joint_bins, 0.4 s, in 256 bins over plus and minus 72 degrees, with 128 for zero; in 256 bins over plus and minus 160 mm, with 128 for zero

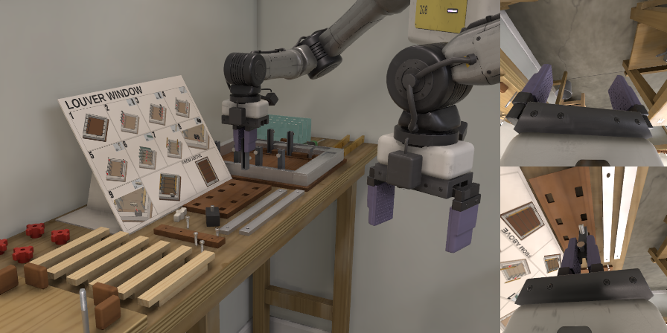R joints 31 50 -53 115 54 -92 -4, 409 -261 132, 0 0 -100, -83 55 0, 14. L joints 36 92 -70 136 65 -66 85, 268 403 198, 0 0 -100, -58 82 0, 94. Torso joints 585. Base. Camera 527 1003 453, -10 -95 -28, -99 10 0

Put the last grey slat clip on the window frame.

120 150 136 143 137 135 126 24 128 128 128 128 128 128 128 255 128 128 128 128
